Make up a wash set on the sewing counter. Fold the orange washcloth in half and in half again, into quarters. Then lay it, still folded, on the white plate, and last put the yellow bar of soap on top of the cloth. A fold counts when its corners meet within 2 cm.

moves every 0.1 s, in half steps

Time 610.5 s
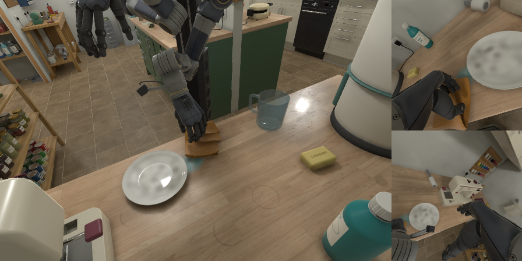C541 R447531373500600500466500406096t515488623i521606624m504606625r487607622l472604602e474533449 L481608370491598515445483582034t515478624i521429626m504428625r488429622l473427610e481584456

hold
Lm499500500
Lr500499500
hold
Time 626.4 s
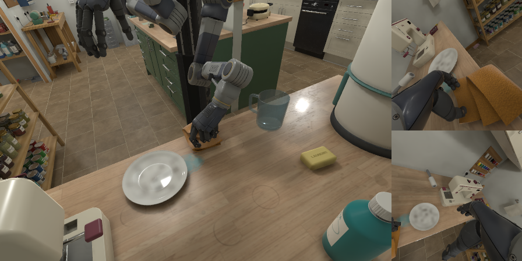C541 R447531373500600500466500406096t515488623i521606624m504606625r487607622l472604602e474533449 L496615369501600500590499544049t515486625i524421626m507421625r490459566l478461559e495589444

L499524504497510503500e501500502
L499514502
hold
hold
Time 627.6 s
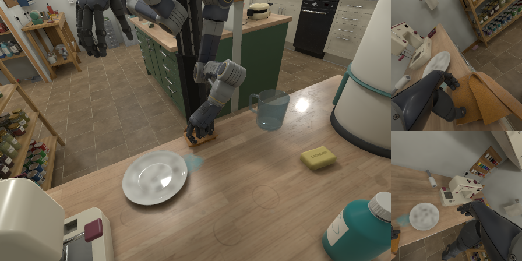C541 R447531373500600500466500406096t515488623i521606624m504606625r487607622l472604602e474533449 L492617378500600499589500545049t514485624i523421625m506421625r490459566l478461559e501592455

L485504537502496499500
L485502535502494499500
L486502533
L489504528502498501500i501500501
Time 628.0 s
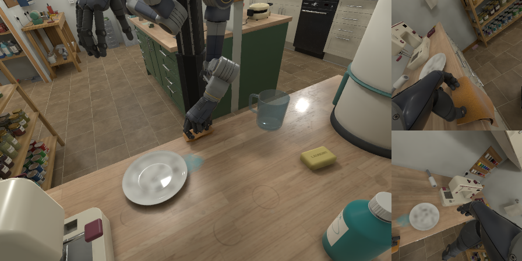C541 R447531373500600500466500406096t515488623i521606624m504606625r487607622l472604602e474533449 L490617385501600500588499547050t515485624i523421625m506421625r490459566l478461559e510594464

L493504517m501499501
hold
Lm501499500
hold
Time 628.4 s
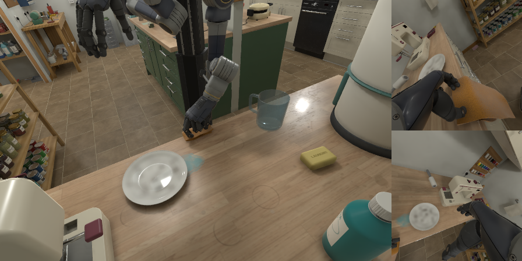C541 R447531373500600500466500406096t515488623i521606624m504606625r487607622l472604602e474533449 L489617386500600500588500548050t515486624i524421625m507421625r490459566l478461559e513595466

hold
hold
L498502506
Lm500499501
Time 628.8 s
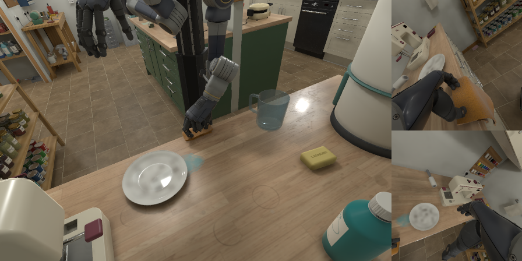C541 R447531373500600500466500406096t515488623i521606624m504606625r487607622l472604602e474533449 L489617386500600500588500548050t515486624i524421626m507420625r490459566l478461559e513595466

Lt502501500
hold
L499504504
L505504491501498498500i499500500
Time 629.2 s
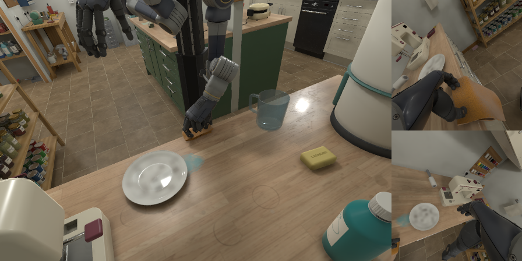C541 R447531373500600500466500406096t515488623i521606624m504606625r487607622l472604602e474533449 L489617386500600500588500548050t516486624i524421626m507420625r490459566l478461559e513595466

L512504474t501500500
L520504460
L525504451500496500500t499500500
L527504445t498500500
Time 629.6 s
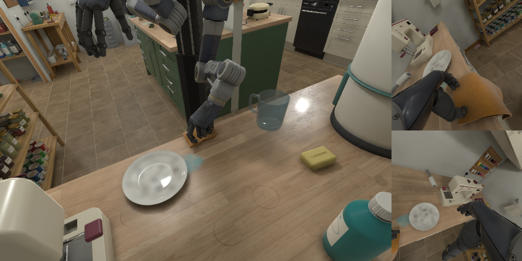C541 R446531373500600500466500406096t515488623i521606624m504606625r487607622l472604602e474533449 L493617377499600500587501549050t517486624i524421626m507421625r490459566l478461559e502593457

L527504445501496498500t497500500m499499500
L529504446
L528504448t497500500
L528504448501496498500
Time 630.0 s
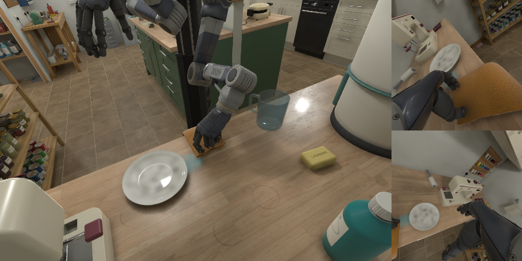C541 R447531373500600500466500406096t515488623i521606624m504606625r487607622l472604602e474533449 L499617365499600501587500550050t515486624i523421625m506421625r490459566l478461559e495588443

L529502446
L526502447
L525504451499496498500
L523504459
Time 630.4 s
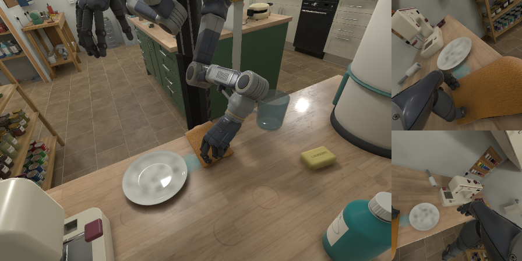C541 R447531373500600500466500406096t515488623i521606624m504606625r487607622l472604602e474533449 L504617354499600501585500552050t515486624i523421625m506421625r490459566l478461559e495583431

L518502468i500501500
L512502481m500499501
L504504493501498498500
hold
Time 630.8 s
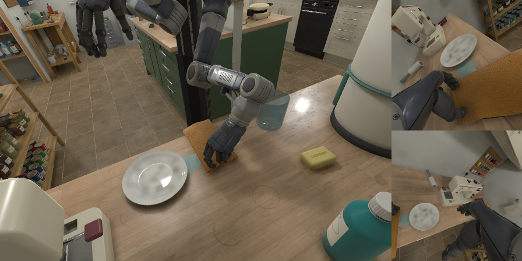C541 R447531373500600500466500406096t515488623i521606624m504606625r487607622l472604602e474533449 L506617350500600501585500552050t515486624i524421625m506421625r490459566l478461559e496581426

hold
hold
L501504502
Lt500500501
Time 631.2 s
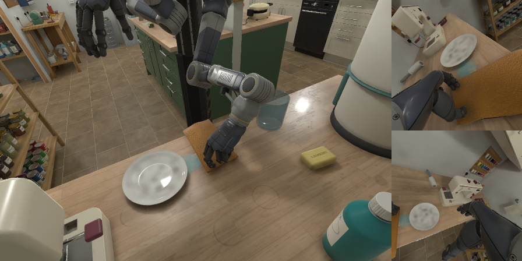C541 R447531373500600500466500406096t515488623i521606624m504606625r487607622l472604602e474533449 L506617350500600500585500552050t514486624i524421625m506421625r490459566l478461559e496581426

Li500500499
Lm500498500
hold
Li500499500
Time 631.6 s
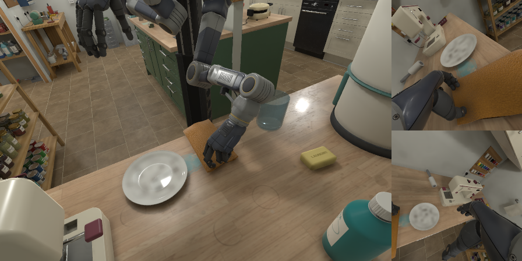C541 R447531373500600500466500406096t515488623i521606624m504606625r487607622l472604602e474533449 L506617350500600500585500552049t515486625i524421624m506421625r490459566l478461559e496581426

hold
Lt500500499i500500501
hold
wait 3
L499476504501498498500
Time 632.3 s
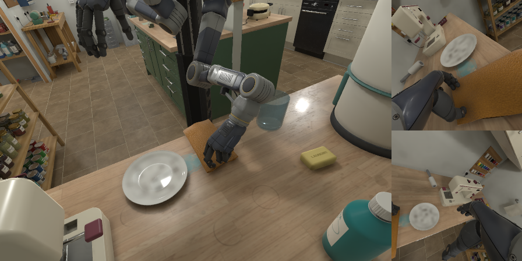C541 R447531373500600500466500406096t515488623i521606624m504606625r487607622l472604602e474533449 L506617350500600500585500552050t515486624i524421625m506421625r490459566l478461559e496581426

L498454508498494499500m501498501
L494454519493484504500m500500501
L490464533488474507500m500501500
L487474538486470511500
